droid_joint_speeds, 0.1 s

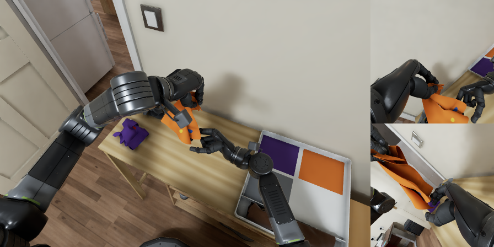R joints 52 27 -55 80 132 -46 9, 484 43 1022, -53 84 -9, 85 53 0, 26, tips 15 26 124, 23 67 125, 6 67 125, -10 40 66, -21 39 60. L joints 80 20 -46 110 39 -100 47, 519 44 1196, 33 -8 -94, -91 23 -34, 0, tips 14 -35 124, 23 -48 125, 6 -51 125, -10 -43 56, -22 -42 51. Torso joints 312. Base. Camera 182 -123 1613, 50 31 -81, 47 -88 -5

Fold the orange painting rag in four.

[0.00, 0.00, 0.00, 0.00, 0.00, 0.00, 0.00, 0.81, 0.000, 0.000, 0.000, 0.000, -0.014, 0.000, 0.000, -0.019, 0.001, 0.000, 0.000, 0.000, 0.000, 0.000, 0.000, 0.00, 0.00, 0.00, 0.00, 0.00, 0.00, 0.00, 1.00, 0.000, 0.000, 0.000, 0.000, 0.000, 0.000, 0.000, 0.000, 0.000, 0.000, 0.000, 0.000, 0.000, 0.000, 0.000, 0.000, 0.000, 0.000, 0.00]
